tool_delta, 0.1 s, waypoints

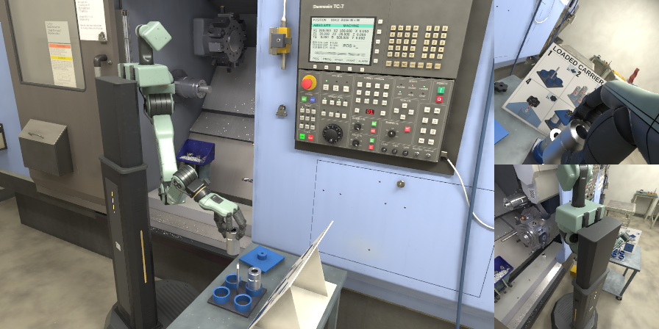R -40 685 1167, 24 97 -9, 85 -25 -45, 40, tips 19 26 148, 31 85 150, 7 85 149, -14 52 67. Base. Camera 1688, 1 34 94, 100 -2 0

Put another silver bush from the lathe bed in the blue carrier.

R495505503497499500486t504531491i498484496m500487496r500499501 B500500499
